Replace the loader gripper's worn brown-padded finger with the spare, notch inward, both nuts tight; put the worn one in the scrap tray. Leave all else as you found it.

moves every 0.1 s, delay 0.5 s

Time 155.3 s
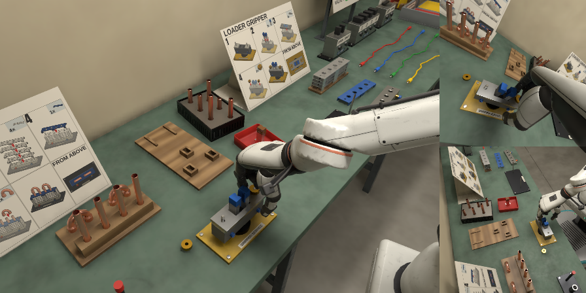C541 R522654383501600500442501582031t521530676i522602678m509562606r486557594l470556585e634545327

R519502487i501473498
R502502485i504468498
R484501487i503481498
R475501495i500501500
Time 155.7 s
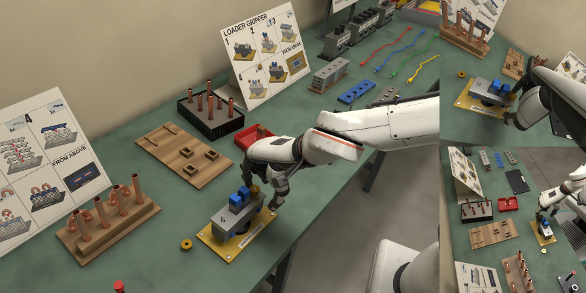C541 R529653384499600500442500581040t521530676i521621679m509562606r486557594l470556585e638546324

R472500502i499508501
R475499515
R481499526
R494500527i500502501
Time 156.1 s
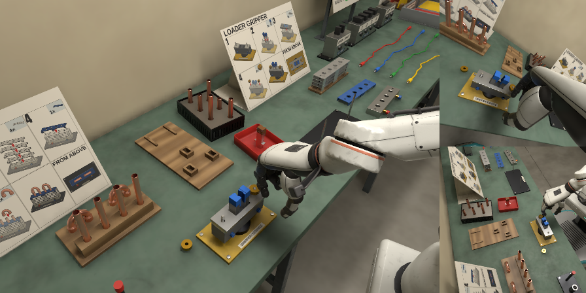C541 R533654379499600501443499582028t521530676i522596677m509562605r486557594l470556585e646549322

R506500521t500503500i500499500
R509500513t500506500i500496500
R506499507t500505500i500495500
R503500503t500503500
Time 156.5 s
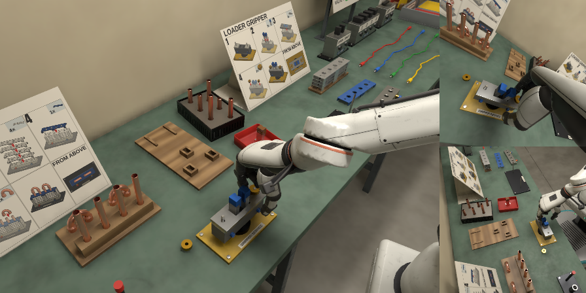C541 R523654381501600500443501582030t521530677i521601677m509562606r486557594l470556585e634545327

Ri500499500
Rt501508498i501492498m500500497r500500498l500500498
Rt500504500i500495500m499500500r499500500l500500499
Rm500500501r500500501l500499500
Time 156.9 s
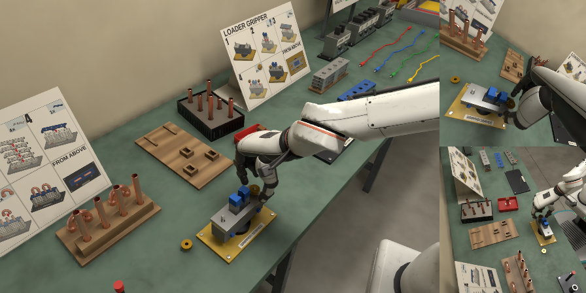C541 R523654391500600499442501582026t521534676i521601678m509562606r486557594l470556585e630544327

Rt499500501i499499501l500500501
Rt500503500i500496500
Rt500504500i500495500
Rt500504500i500495500
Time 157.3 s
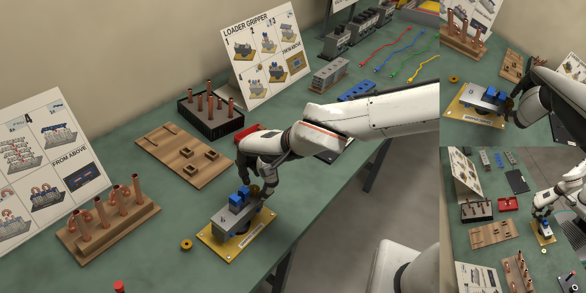C541 R524654391500600500442500582018t522540676i522595677m509562604r486557593l470556584e630544327

Rt500503500i500495500
Rt500499500i500494500
Rt500506498i501492498m500500498r500500498l501500499
Rt501515496i502485495m500499495r500500496l501500496
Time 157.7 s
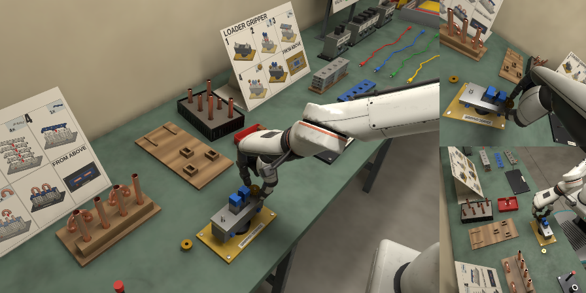C541 R524654391500600500442500582014t522541676i522592678m509562606r486557594l469555585e630544327

Rt502523493i504479492r500500496
Rm500500495r500500496l501501496
R501499500500502500500t502522493i503479492m500500495r500500496l501501496
R501499500500510500500r500500496
R501500500500519500500i503479493m500500496r500501496l500501497
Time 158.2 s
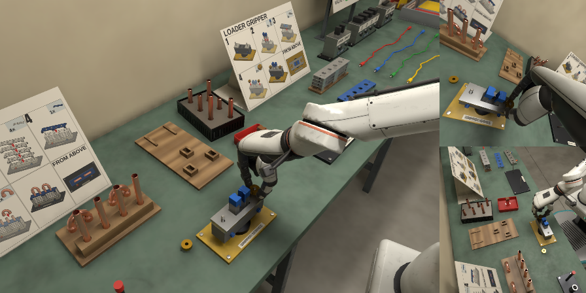C541 R524654391500600500442500582011t522543676i522588679m509562605r486557594l470556585e630544327

R500499500500524500500m500500496r499501496l500501497
R500499500500526500500
R500499499500525499500t505521494m500500496r499501496l500501497
R500499499500522499500
